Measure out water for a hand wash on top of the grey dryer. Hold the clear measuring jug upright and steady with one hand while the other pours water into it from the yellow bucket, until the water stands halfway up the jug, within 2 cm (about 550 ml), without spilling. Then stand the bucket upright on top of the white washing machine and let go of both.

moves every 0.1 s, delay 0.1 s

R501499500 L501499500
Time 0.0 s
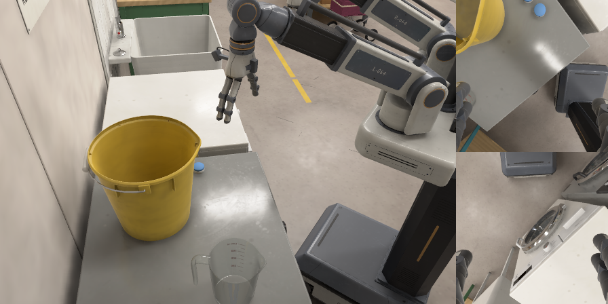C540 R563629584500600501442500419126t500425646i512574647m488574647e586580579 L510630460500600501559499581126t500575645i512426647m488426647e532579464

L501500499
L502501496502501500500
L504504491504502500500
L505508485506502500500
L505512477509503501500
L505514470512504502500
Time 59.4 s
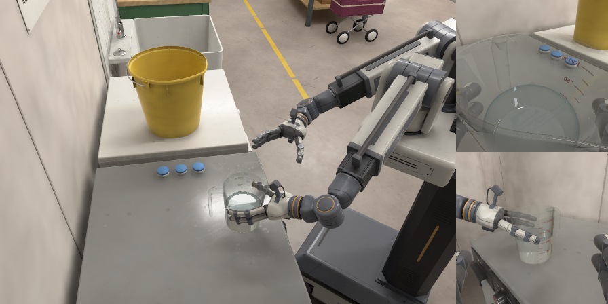C540 R541683474448505415415500552126t500425645i512574646m488574647e596669532 L514693432419535547550500587120t500576646i512437647m488439647e579662421

Lt500493502i500506501m500504501
Lt500478506i500518502m500515502
Lt500464506i500528501m500527501
L501499501t500464504i500531500m500531500
Lt500467502i500534499m500534499
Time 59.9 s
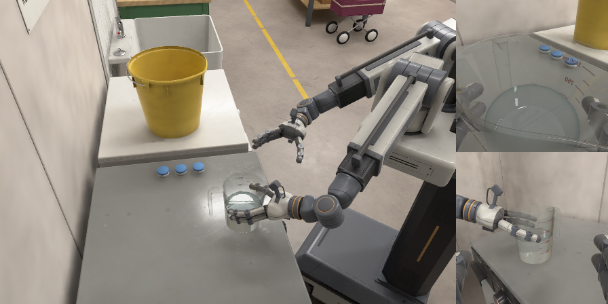C540 R541683474448505415415500552126t500425645i512574646m488574647e596669532 L514694432419535547550500587106t500563649i512440647m488441647e579662421

Lt500469501i500535499
L501496501m500535499
L501493501
L501489500
L501485499
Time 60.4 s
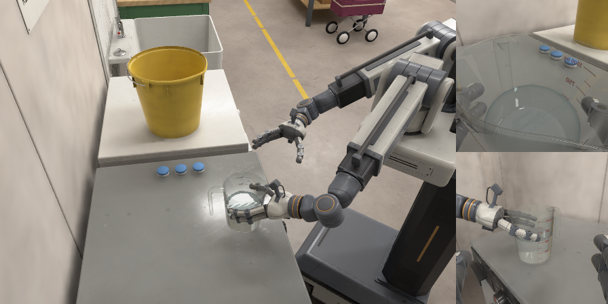C540 R541683474448506415415500552126t500425645i512574646m488574647e596669532 L514692432419535547550500586105t500564647i512441647m488442647e579661421

L501483495
L500482491
L499485485500501501500
L499489480
L498493475500501500500
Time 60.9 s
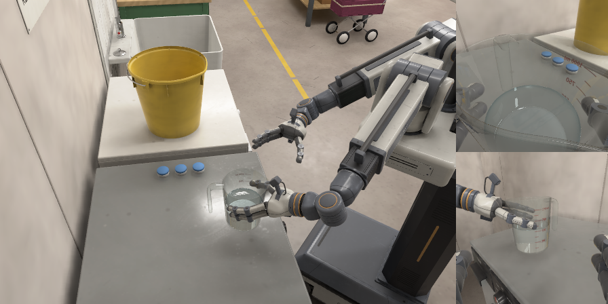C540 R541683474448505415415500552126t500425645i512574646m488574647e596669532 L513686426419534548551500586105t500564647i512441647m488442647e578657415

L497496471500501500500
L496497469500502500500
L497497466500502501500
L497497464
L496497463500501500500
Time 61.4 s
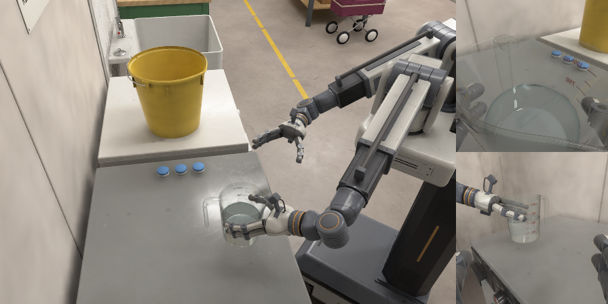C540 R541683474448506415415500552126t500425645i512574646m488574647e596669532 L511686410421534550554500584105t500564647i512441647m488442647e574657399

L496497462500502500500
L496497462500502500500
L496497462500502500500
L496497464
L496497466500501500500
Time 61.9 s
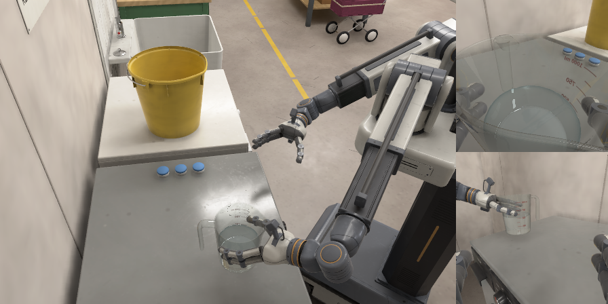C540 R541683474448506415415500552126t500425645i512574646m488574647e596669532 L508686391422534553556500583105t500564647i512441647m488442647e569658380

L497497469499501500500
L497498472499501500500
L498499476500501500500
L499501480
L499504485500501501500t500470503
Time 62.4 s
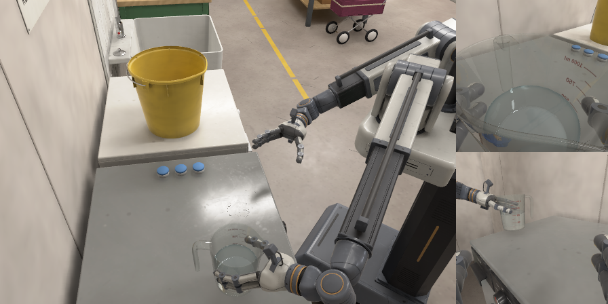C540 R541683474448506415415500552126t500425645i512574646m488574647e596669532 L506686378424534555558500581105t500564647i512441647m488442647e566659366

L500508491
L500509496
L501509499
L501508501
L501506501
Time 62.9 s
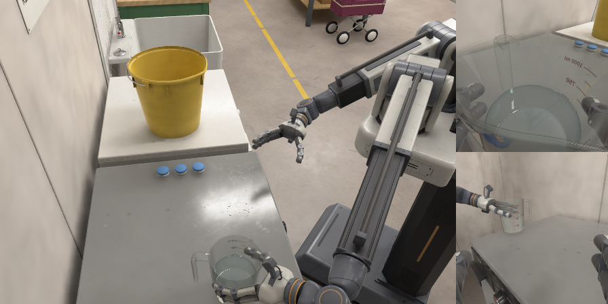C540 R541683474448506415415500552126t500425645i512574646m488574647e596669532 L506693375424534555559500581105t500564647i512441647m488442647e565664362

L501503501
L501500501
hold
hold
L501499500
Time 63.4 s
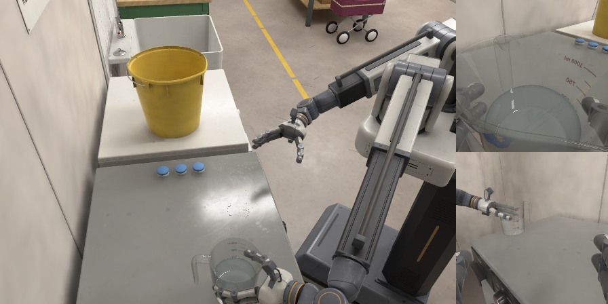C540 R541683474448506415415500552126t500425645i512574646m488574647e596669532 L506694375424534555559501581105t500564647i512441647m488442647e565665363

hold
L501500500
L501500500500500499500
hold
hold
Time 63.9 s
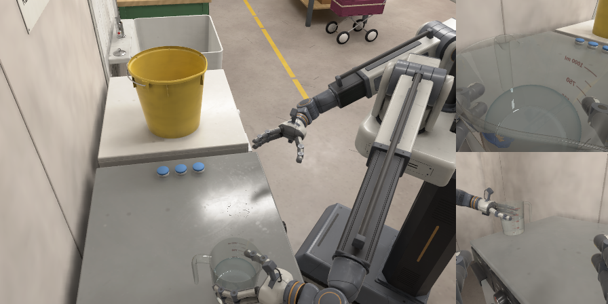C540 R542683474448505415415500552126t500425645i512574646m488574647e596669532 L506694375424534555559501581105t500564647i512441647m488443647e565665363

L501498500500500500500
hold
hold
hold
L501499501t500474503i500529500m500528500
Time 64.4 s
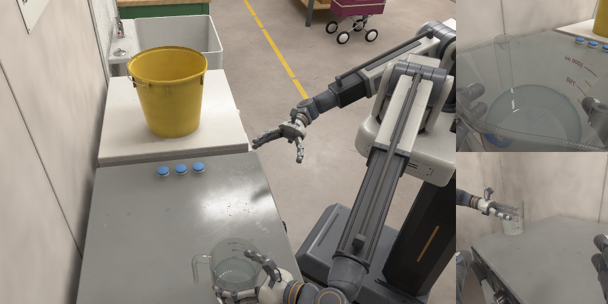C540 R541683474448506415415500552126t500425645i512574646m488574647e596669532 L506694375424534555559501581105t500564647i512441647m488443647e565665362

Lt500489502i500512501m500512501
Lt500501500i500499500m500499500
Lt500502500i500498500m500498500
Lt500502500i500497500m500497500
Lt500503500i500497500m500497500
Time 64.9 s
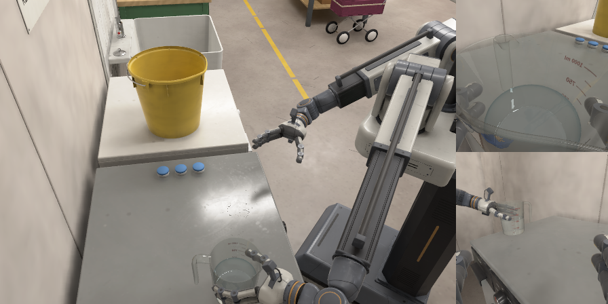C540 R542683474448505415415500552126t500425645i512574646m488574647e596669532 L506694375424534555559501581112t500568647i512438647m488440647e565665363

Lt500506500i500491501m500491501
L500498500t500508499i500489500m500488500
Lt500505499
Lt500502499m500495499
L500498501
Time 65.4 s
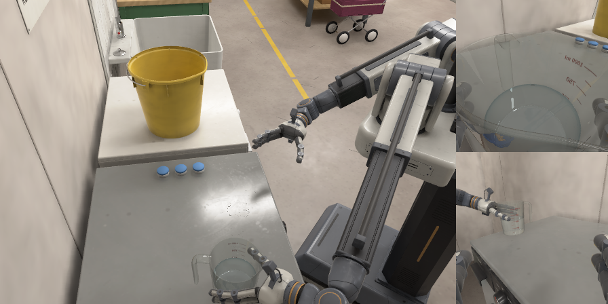C540 R542683474448505415415500552126t500425645i512574646m488574647e596669532 L506694375424534555559501581126t500576646i512427647m488427647e565665362

hold
hold
L503498499
L506497497
L512495493501500500500t500499500
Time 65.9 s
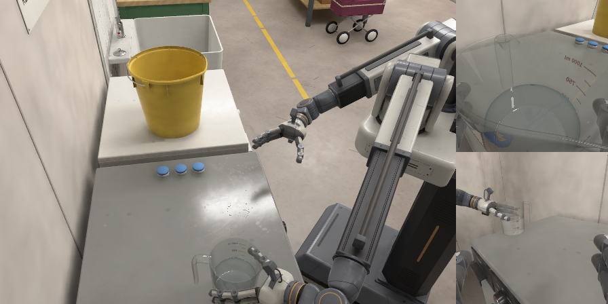C540 R541683474448505415415500552126t500425645i512574646m488574647e596669532 L507694374424534555559501581126t500576645i512426647m488426647e566665362

L517492489
L522488485
L525485484
L528478484
L530470486
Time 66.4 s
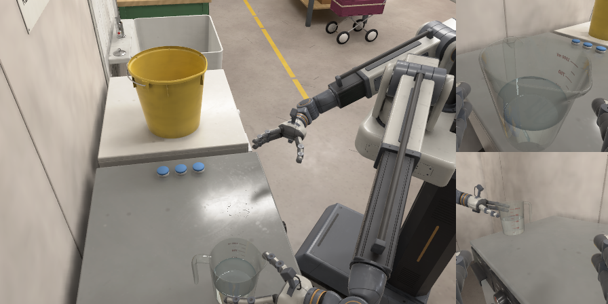C540 R541683474448505415415500552126t500425645i512574646m488574647e596669532 L517688367424534555559500581126t500575645i512426647m488426647e575660356

L529464488
L527463491
L522467493
L517473495
L511481498
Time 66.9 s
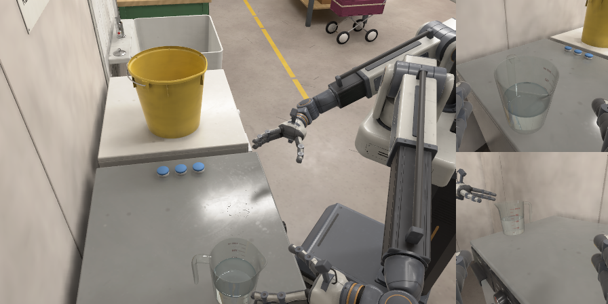C540 R542683474448505415415500552126t500425645i512574646m488574647e596669532 L530671362424534555559500581126t500575645i512426647m488426647e585647352

L506487499
L503493500
hold
hold
L501499501
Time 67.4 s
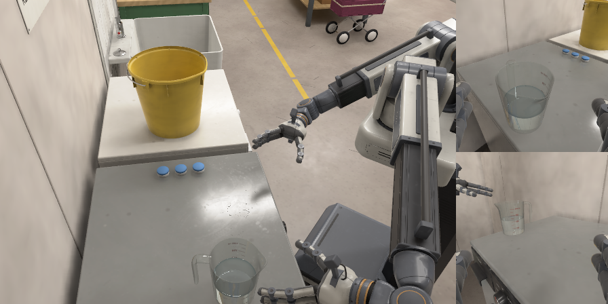C540 R542683474448506415415500552126t500425645i512574646m488574647e596669532 L531669361424534555559500581126t500575645i512426647m488426647e586644351

hold
hold
hold
hold
hold
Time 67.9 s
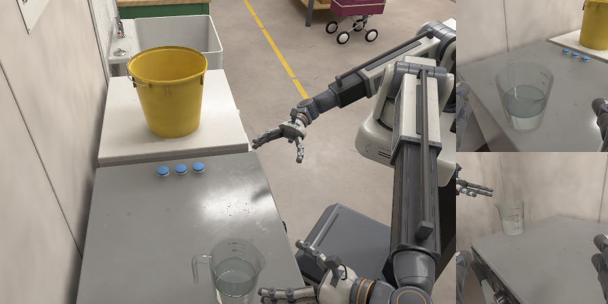C540 R542683474448505415415500552126t500425645i512574646m488574647e596669532 L531669361424534555559500581126t500575645i512426647m488426647e586644351

hold
hold
hold
hold
hold
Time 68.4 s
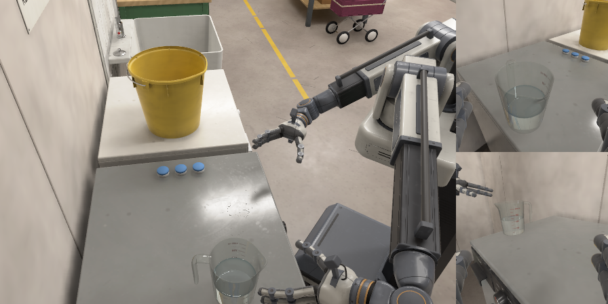C540 R542683474448505415415500552126t500425645i512574646m488574647e596669532 L531669362424534555559500581126t500575645i512426647m488426647e586644351

hold
hold
hold
hold
hold
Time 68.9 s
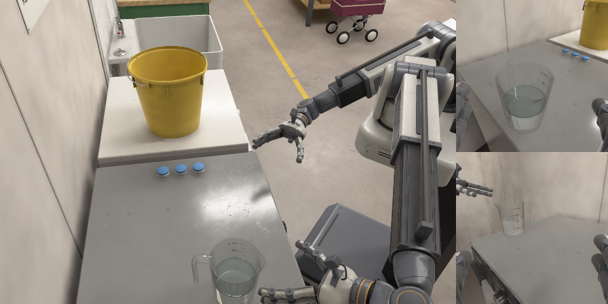C540 R542683474448505415415500552126t500425645i512574646m488574647e596669532 L531669362424534555559500581126t500575645i512426647m488426647e586644351

done
